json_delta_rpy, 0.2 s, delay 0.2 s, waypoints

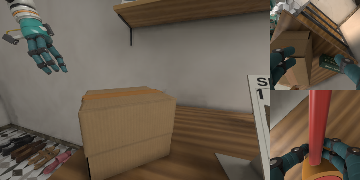R 387 -621 143, -2 36 -93, 95 30 10, 15, tips 0 -17 145, 12 16 146, -12 14 146. L 586 177 278, -2 -34 -94, 100 7 -5, 71, tips 0 45 146, 12 -44 147, -12 -43 147. Base. Head -12 14. Camera 199 -19 283, 95 -20 -24, -21 -98 0

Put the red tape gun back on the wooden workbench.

{"right": {"position": {"x": -1.6, "y": -12.6, "z": -11.2}, "rotation": {"roll": -3.8, "pitch": -0.6, "yaw": 4.0}, "grip": 0.01, "thumb": {"thumb_x": 0.0, "thumb_y": 25.9, "thumb_z": -12.9}, "index": {"index_x": 0.0, "index_y": -24.3, "index_z": -12.0}, "middle": {"middle_x": 0.0, "middle_y": -18.8, "middle_z": -8.7}}, "left": {"position": {"x": 0.0, "y": 0.6, "z": 0.1}, "rotation": {"roll": 0.0, "pitch": 0.0, "yaw": -0.5}, "grip": 0.57, "thumb": {"thumb_x": 0.0, "thumb_y": 0.7, "thumb_z": -0.1}, "index": {"index_x": 0.0, "index_y": -0.1, "index_z": -0.1}}, "base": {"forward": -0.2, "left": 0.3, "turn_left": 0.0}}
